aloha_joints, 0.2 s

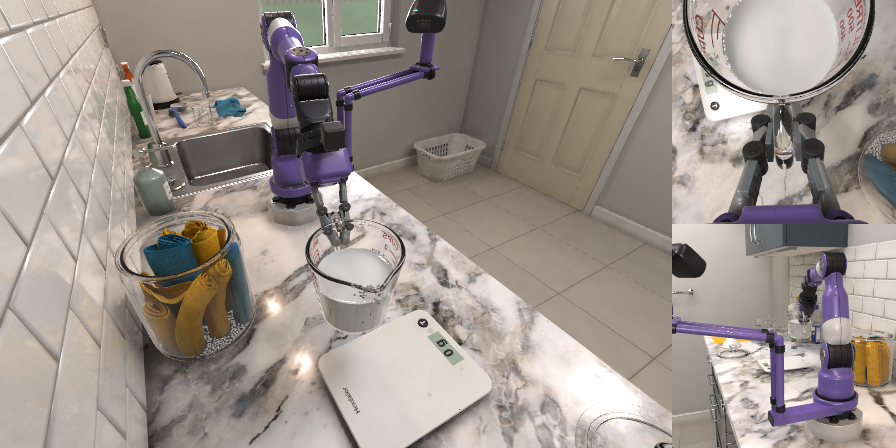R joints 11 7 100 0 36 -1, 418 -85 220, 60 -12 -79, -19 -98 1, 8. Camera 742 -251 498, -73 37 -58, 47 88 -3
[0.199, 0.123, 1.741, 0.003, 0.620, -0.014, 0.09]

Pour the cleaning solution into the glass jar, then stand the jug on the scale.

[0.157, 0.171, 1.769, 0.005, 0.520, -0.008, 0.00]
